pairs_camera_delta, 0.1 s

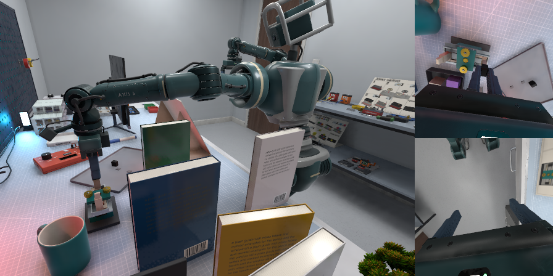R 140 -331 1211, -5 93 38, -86 15 -48, 110. L -313 96 574, -5 93 38, -48 -35 80, 15. Base. Camera 432, 5 -93 -38

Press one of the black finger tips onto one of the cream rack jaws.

R: position x=-1 y=+0 z=+0 | L: position x=+0 y=+3 z=+1 rotation rx=+0.0 ry=+0.0 rz=-0.1 grip=+21 | base forward=+0 left=+0 turn_left=+0.0
